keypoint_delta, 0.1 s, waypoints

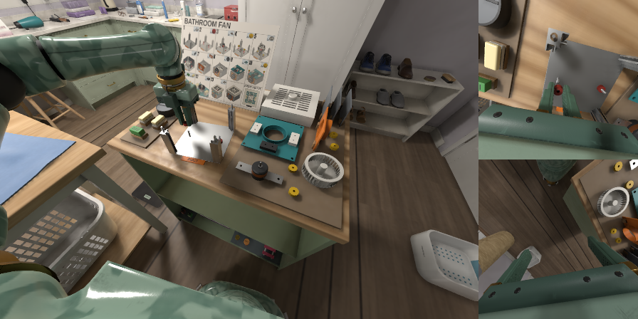R 424 151 134, 0 100 0, -72 0 70, 110. L -179 333 435, 0 100 0, 97 0 -25, 17. Base. Head 14 51. Camera 1264, 0 78 63, 100 0 0

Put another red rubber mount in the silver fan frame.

R500500500 L500506500496500500505500498
